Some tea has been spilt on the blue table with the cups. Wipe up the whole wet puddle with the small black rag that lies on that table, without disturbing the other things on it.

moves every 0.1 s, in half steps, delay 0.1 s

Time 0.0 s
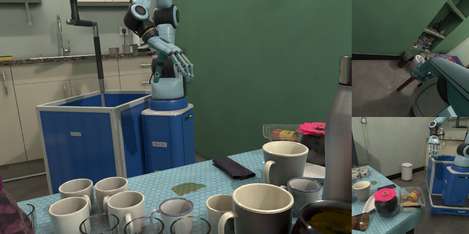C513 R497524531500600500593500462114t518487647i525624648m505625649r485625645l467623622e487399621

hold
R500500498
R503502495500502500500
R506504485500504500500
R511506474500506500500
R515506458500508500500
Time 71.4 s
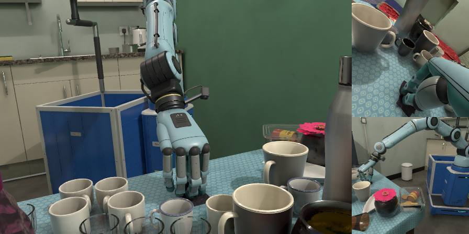C513 R505566392500600500532500405000t518549649i530561650m506562650r485557645l467560630e490461517

R482502498
R482502498
R481502501
R480504505
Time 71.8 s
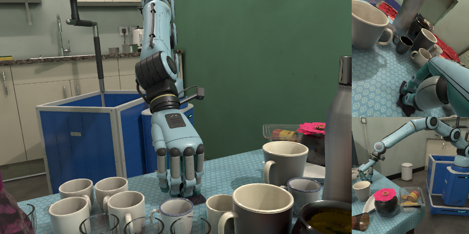C513 R502566391500600500532500405000t518549649i530561650m506562650r485557645l467560630e489461516

R482504508
R485504509
R489504510
R497504514
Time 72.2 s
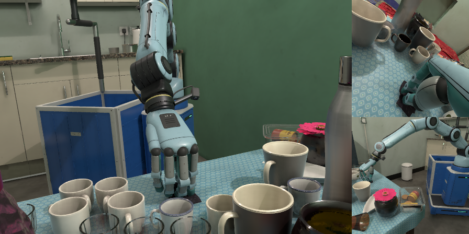C513 R500566392500600500532500405000t518549649i530561650m506562650r485557645l467560630e487461517

R501504519
R505504520
R510504517
R514504512
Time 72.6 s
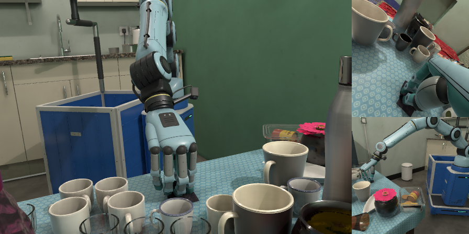C513 R500566394500600500532500405000t518549649i530561650m506562650r485557645l467560630e487459518

R517504506
R520504503
R519502499
R518504494
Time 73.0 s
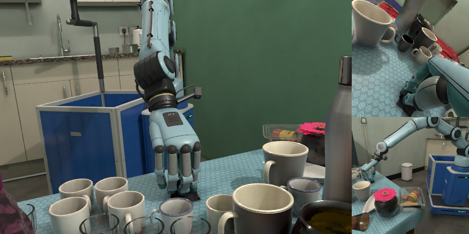C513 R502566395500600500532500405000t518549649i530561650m506562650r485557645l467560630e488458519

R517504490
R512504486
R505502487
R499502487
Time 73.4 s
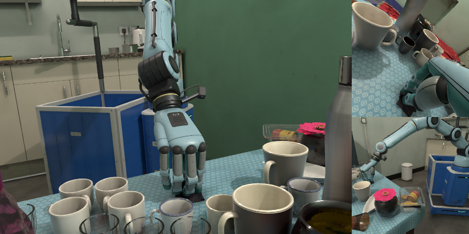C513 R504566394500600500532500405000t518549649i530561650m506562650r485557645l467560630e489459518

R495502488
hold
R495502495
hold
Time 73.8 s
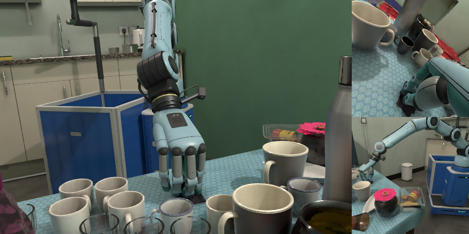C513 R504566392500600500532500405000t518549649i530561650m506562650r485557645l467560630e489461517

hold
hold
hold
R495502503
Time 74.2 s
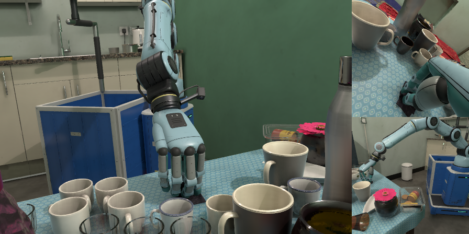C513 R503566392500600500532500405000t518549649i530561650m506562650r485557645l467560630e489461517

R490502506
R484502506
R484502506
R490502508
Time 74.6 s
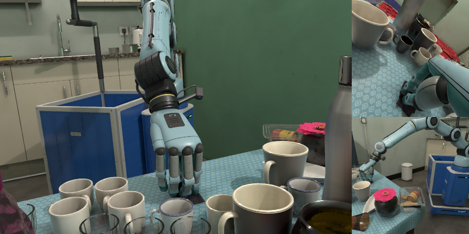C513 R502566392500600500532500405000t518549649i530561650m506562650r485557645l467560630e488460517

R498502510
R506502510
R512502509
R516502508
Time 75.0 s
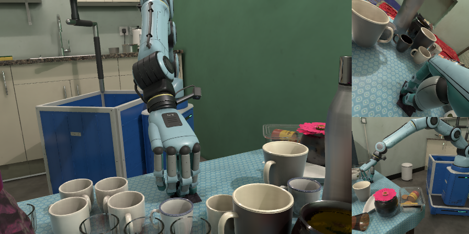C513 R501566394500600500532500405000t518549649i530561650m506562650r485557645l467560630e488459518

R517502504
R518502501
R519502499
R519502497
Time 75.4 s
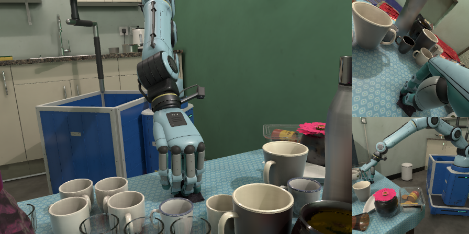C513 R504566394500600500532500405000t518549649i530561650m506562650r485557645l467560630e489459518

R520502495
R520504493
R520504493
R518504492
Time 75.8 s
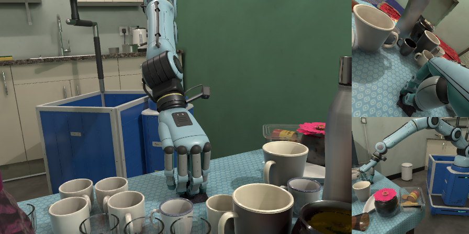C513 R507566393500600500532500405000t518549649i530561650m506562650r485557645l467560630e490459518

R518502492
R518502492
R518502494
R517502498
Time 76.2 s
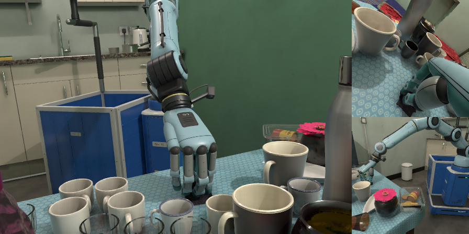C513 R509566392500600500532500405000t518549649i530561650m506562650r485557645l467560630e492461517

R516502502
R517502506
R516502510
R513502514
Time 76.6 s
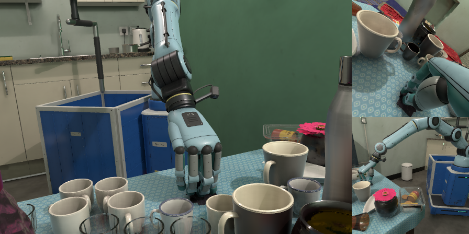C513 R511566392500600500532500405000t518549649i530561650m506562650r485557645l467560630e493461517

R511502515
R508502517
R506502516
R506502518
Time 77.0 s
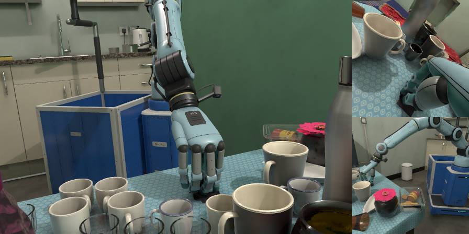C513 R513566395500600500532500405000t518549649i530561650m506562650r485557645l467560630e494459518

R506502518
R506502518
R504502517
R506504518
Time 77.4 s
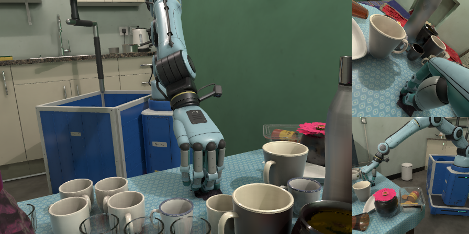C513 R514566397500600500532500405000t518549649i530561650m506562650r485557645l467560630e494457519

R505504520
R507504520
R507502520
R508504517
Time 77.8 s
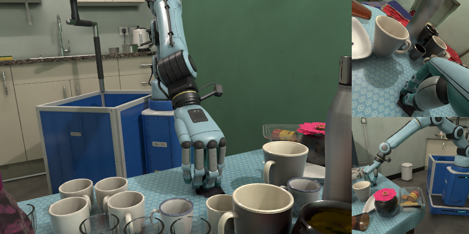C513 R515566400500600500532500405000t518549649i530561650m506562650r485557645l467560630e495455521

R509504515
R512504509
R516504504
R515504500
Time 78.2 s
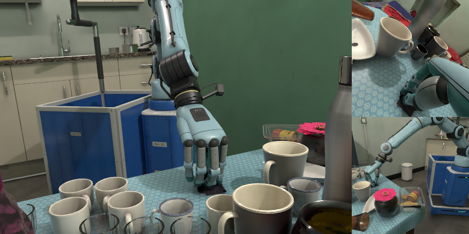C513 R516566402500600500532500405000t518549649i530561650m506562650r485557645l467560630e495453522

R514502495
R507502489
R501502486
R495502488
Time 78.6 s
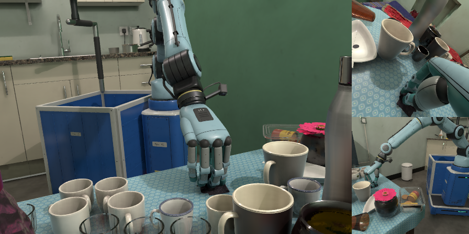C513 R517566401500600500532500405000t518549649i530561650m506562650r485557645l467560630e496453522

R489502495
R485504500
R487504503
R494504507
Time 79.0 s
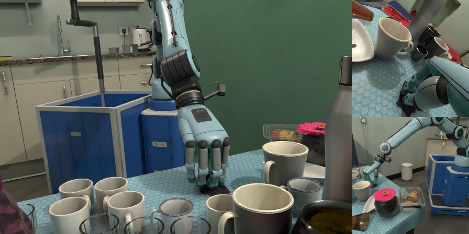C513 R516566400500600500532500405000t518549649i530561650m506562650r485557645l467560630e496454521

R499502510
R504502516
R508502518
R512502517
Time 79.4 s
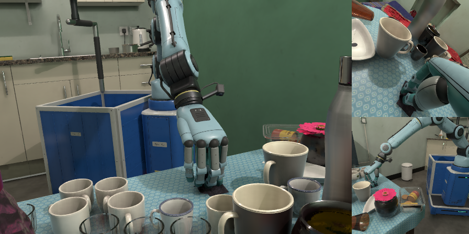C513 R516566402500600500532500405000t518549649i530561650m506562650r485557645l467560630e496453522

R513502516
R513502514
R514502512
R514502512
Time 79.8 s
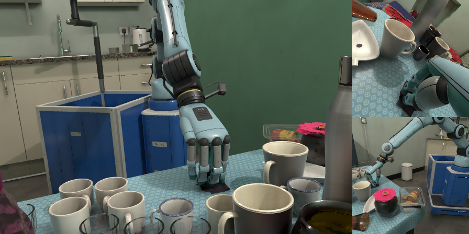C513 R517566404500600500532500405000t518549649i530561650m506562650r485557645l467560630e496452523

R516502512
R516502512
R516502512
R516502510
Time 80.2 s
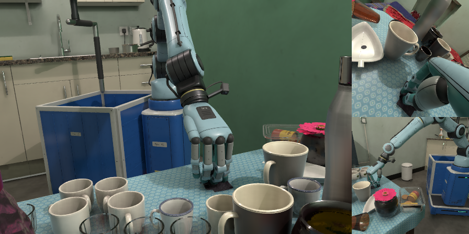C513 R520566406500600500532500405000t518549649i530561650m506562650r485557645l467560630e497450524

R516502508
R516502508
R517502506
R517502506
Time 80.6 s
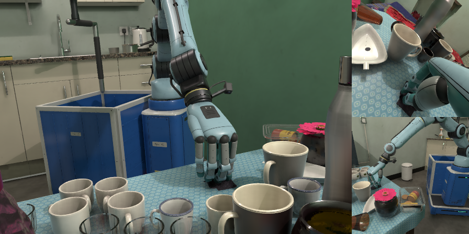C513 R522566407500600500532500405000t518549649i530561650m506562650r485557645l467560630e499450525

R519502507
R519502507
R521504507
R519504507
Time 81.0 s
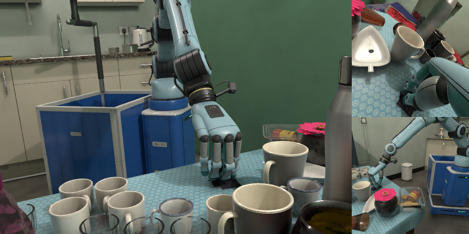C513 R525566408500600500532500405000t518549649i530561650m506562650r485557645l467560630e500449525

R517502506
R514502503
R510502502
hold
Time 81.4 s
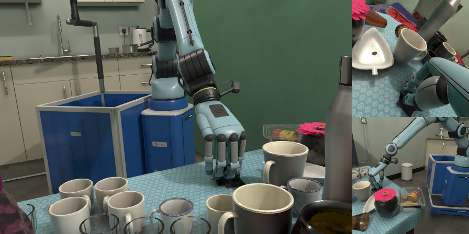C513 R527566409500600500532500405000t518549649i530561650m506562650r485557645l467560630e501449526

R504502501
hold
hold
R504496501
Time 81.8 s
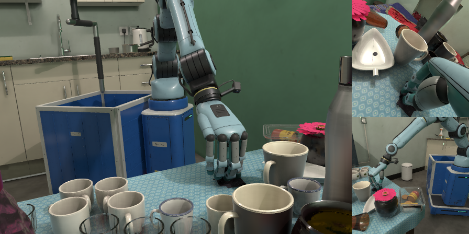C513 R527566409500600500532500405000t518549649i530561650m506562650r485557645l467560630e502449526

R503490503
R505486505
R504482509
R505484514
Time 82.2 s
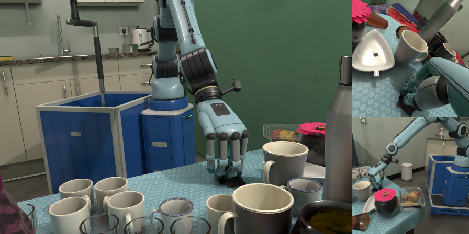C513 R528565409500600500532500405000t518549649i530561650m506562650r485557645l467560630e502448526

R506488518
R508490525
R511492530
R512494534
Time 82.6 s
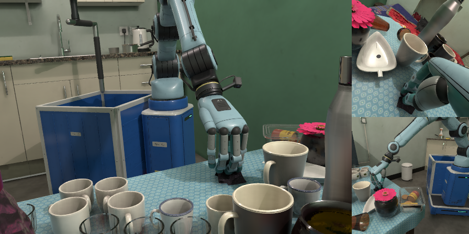C513 R529563412500600500532500405000t518549649i530561650m506562650r485557645l467560630e502445528

R512498536
R512500536
R510500533
R511504532
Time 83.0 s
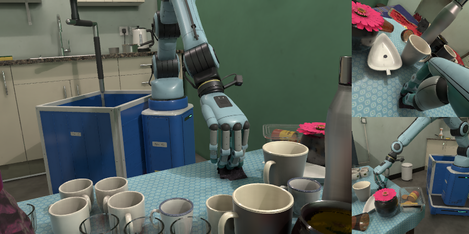C513 R531563418500600500532500405000t518549649i530561650m506562650r485557645l467560630e503442531

R509506529e506482508
R509510523
R506512516
R503516511
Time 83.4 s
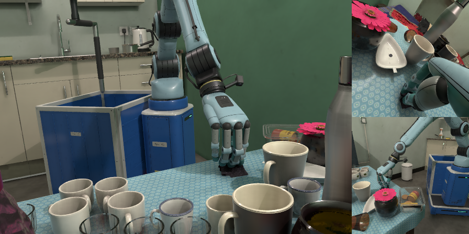C513 R532564422500600500532500405000t518549649i530561650m506562650r485557645l467560630e504439533

R502516507
hold
R501506502
hold
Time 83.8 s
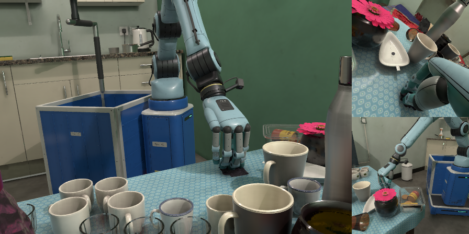C513 R532566423500600500532500405000t518549649i530561650m506562650r485557645l467560630e504440533

hold
hold
hold
hold
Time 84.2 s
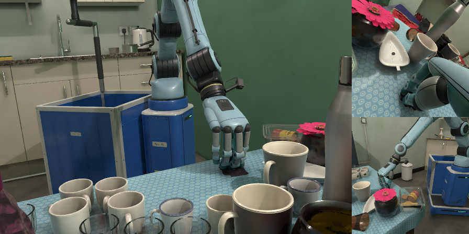C513 R532566423500600500532500405000t518549649i530561650m506562650r485557645l467560630e504439533

hold
Rt502525490i495487495m499496497r499506501l499504502
Rt500497499i496508501m499516501r498524503l496519504
Rt501473501i499531501m499538502r498535501l499536502
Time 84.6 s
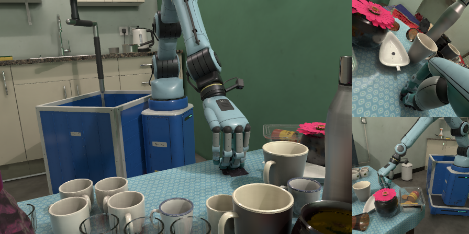C513 R533566423500600500532500405000t517549649i528562650m505563649r485561646l466563631e504439533

Rt502464501i500542500m500532501r501534499l501536498
Rt501465500i497536497m501523498r502520498l502521497
Rt499480498i496523494m501519496r502511498l503512497
Rt499492499i497509497m501516497r500506499l502505499
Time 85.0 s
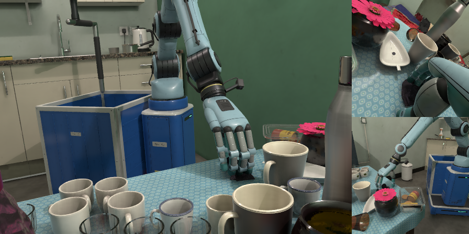C513 R533566423500600500532500405071t519512649i525604649m505599649r485599646l465602631e504440533

Ri500499500m500507499l502503499
Ri501494503m500497502r500502500
Ri501495502m499494502
Rm500495501
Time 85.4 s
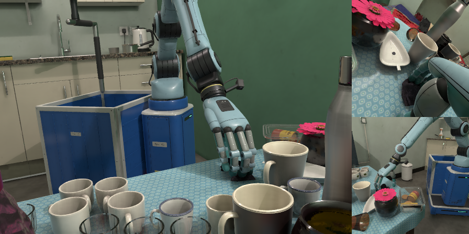C513 R533566423500600500532500405081t518508648i524605649m505608648r485604645l468605630e504440533

hold
Rm500498500
R500498500
hold
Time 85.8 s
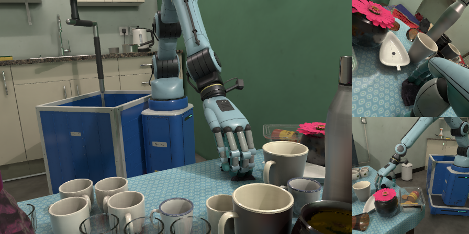C513 R533566423500600500532500405079t518508648i525604649m505604649r485604645l468605630e504440533

hold
R498498500
R498496500
hold
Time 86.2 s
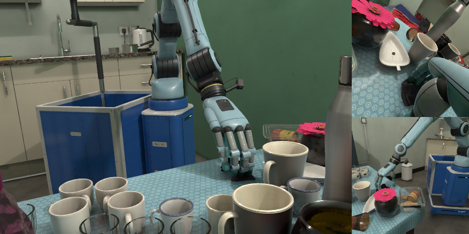C513 R532566423500600500532500405078t518508648i525604649m505604649r485604645l468605630e504440533

R500496500
hold
R502496500
hold
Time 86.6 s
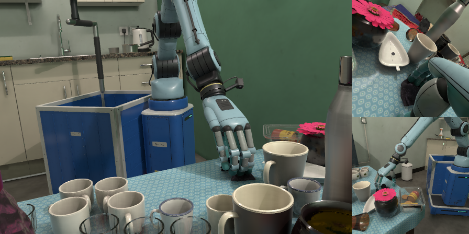C513 R532566423500600500532500405078t518508648i525604649m505604649r485604645l468605630e504439533

hold
R500496502
R498494501
R497486503
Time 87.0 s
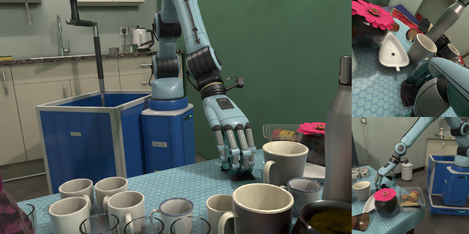C513 R533565423500600500532500405078t518508648i525604649m505604649r485604645l468605630e504439533

R497478503
R499468506
R499460506
R498456508
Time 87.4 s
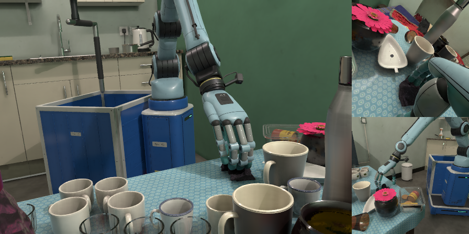C513 R532562424500600500532500405078t518508648i525604649m505604649r485604645l468605630e504437535

R496452507
R496454507
R496456507
R499466506
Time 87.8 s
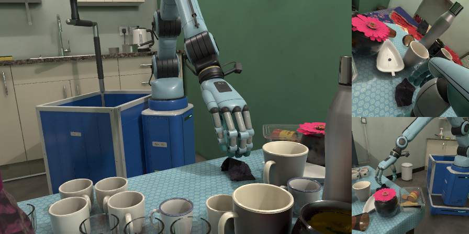C513 R532554425500600500532500405078t518508648i525604649m505604649r485604645l468605630e503433538

R501474504
R501484502
hold
hold
